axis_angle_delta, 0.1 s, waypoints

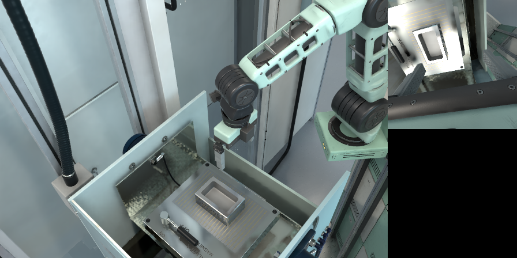R 602 34 291, 0 0 -100, -71 -71 0, 110. Camera 669 628 1052, 4 -66 -75, -100 3 -8

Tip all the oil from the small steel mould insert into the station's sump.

done
